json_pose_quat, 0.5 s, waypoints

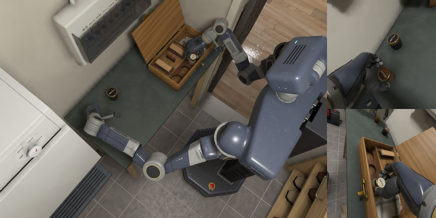R 469 -194 928, 0 0 -100, 61 79 0, 33, tips 15 22 124, 21 69 126, 5 70 126, -12 63 121, -28 65 109. L 635 378 917, 0 0 -100, -86 50 0, 62, tips 15 -8 125, 21 -85 125, 4 -86 125, -12 -86 122, -27 -88 110. Base. Camera 156 540 2120, 20 -31 -93, -79 -61 3
{"right": {"position": [0.469, -0.194, 0.928], "rotation": [0.001, 0.325, 0.946, 0.001], "gripper": 0.033, "thumb": [0.015, 0.022, 0.124], "index": [0.021, 0.069, 0.126], "middle": [0.005, 0.070, 0.126], "ring": [-0.012, 0.063, 0.121], "little": [-0.028, 0.065, 0.109]}, "left": {"position": [0.635, 0.378, 0.917], "rotation": [0.001, 0.498, -0.867, -0.001], "gripper": 0.062, "thumb": [0.015, -0.008, 0.125], "index": [0.021, -0.085, 0.125], "middle": [0.004, -0.086, 0.125], "ring": [-0.012, -0.086, 0.122], "little": [-0.027, -0.088, 0.110]}, "base": [0.000, 0.000, 0.000]}

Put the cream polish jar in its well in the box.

{"right": {"position": [0.469, -0.194, 0.918], "rotation": [0.001, 0.331, 0.944, 0.001], "gripper": 0.018, "thumb": [0.016, 0.039, 0.120], "index": [0.020, 0.058, 0.123], "middle": [0.004, 0.064, 0.123]}, "left": {"position": [0.635, 0.378, 0.909], "gripper": 0.063, "thumb": [0.015, -0.009, 0.124], "index": [0.021, -0.085, 0.126], "middle": [0.004, -0.085, 0.125]}}
